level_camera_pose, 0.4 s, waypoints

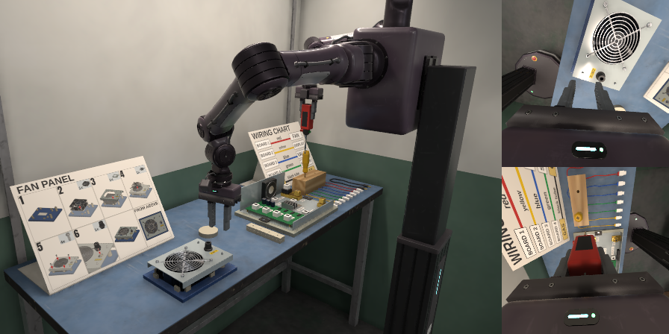R 250 259 1630, 0 100 0, 77 0 -64, 42. L -76 472 989, -1 100 0, -90 0 43, 35. Base. Camera 622, 1 29 96, 100 -3 0
R562565658500600500577500436042 L481618497499600500410500543035 B500500500

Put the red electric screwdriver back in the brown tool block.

R573567675500600500577500436032 L482617497500600500410500543035
